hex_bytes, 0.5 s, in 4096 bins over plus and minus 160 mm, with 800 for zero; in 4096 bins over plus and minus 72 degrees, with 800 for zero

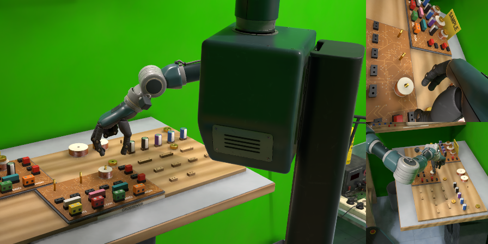R -166 620 1371, 0 100 1, -100 0 -7, 42, tips 15 18 124, 23 74 125, 6 75 125, -10 42 58, -22 41 52. Base. Camera 705, 2 36 93, 100 -4 0

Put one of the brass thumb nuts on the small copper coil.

2275097EA80180795285880080080080080080080D80C8018017F18418047F283A800800800
